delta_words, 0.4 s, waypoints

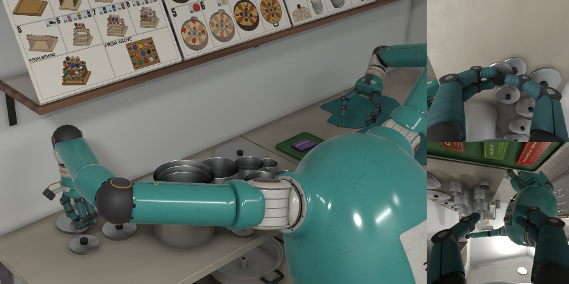R 452 922 1907, -44 58 -69, 85 1 -53, 62, tips 0 -40 145, 12 39 147, -12 39 147. L -322 999 1426, 5 100 -5, -67 7 74, 12, tips 0 19 130, 12 -9 131, -12 -11 131. Base. Camera 1110, 1 47 88, 100 -1 0

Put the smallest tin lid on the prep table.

R right 0 close 1t500500500m500500500 L left 79 down 46 away 1 tipaway 0 close 12t500486494i500513492m500516489 B500500500
